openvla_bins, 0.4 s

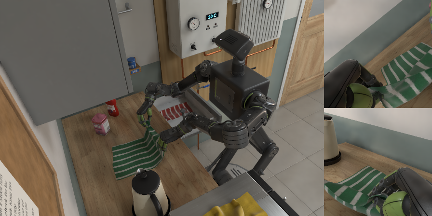R -80 98 1437, 22 96 14, -80 26 -54, 0, tips 18 52 120, 25 58 126, 4 51 123, -13 49 122, -28 51 109. L 6 196 1305, -25 77 58, 93 3 35, 0, tips 14 -47 123, 23 -52 126, 2 -48 126, -13 -47 121, -28 -49 109. Base. Camera 2002, -9 -78 -62

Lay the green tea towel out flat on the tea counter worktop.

156 135 149 139 133 119 0 128 128 128 128 128 128 128 128 128 128 128 128 128 128 128 153 133 147 133 139 116 0 128 128 128 128 128 128 128 128 128 128 128 128 128 128 128 128 128 128
